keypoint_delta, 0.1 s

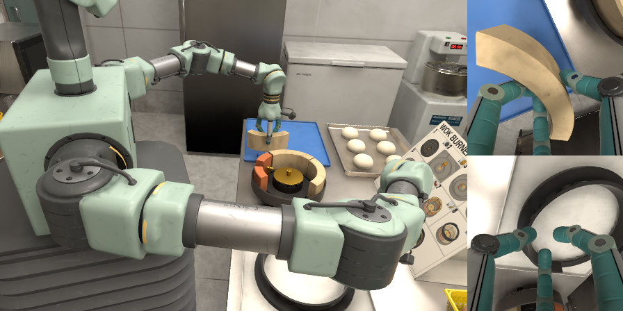R 296 590 508, -20 98 4, -96 -21 18, 24, tips 0 -20 146, 17 9 146, -17 10 146. L 152 597 1092, 1 100 -3, -4 -3 -100, 18, tips 0 27 146, 6 -11 140, -5 -11 140. Base. Camera 688, 2 53 85, 100 -3 0

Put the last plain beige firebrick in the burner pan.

R499499503505501499496500500t500500500i500500500m500500500 L499500503501500515500500485t500472486i485516487m515516487 B500499500
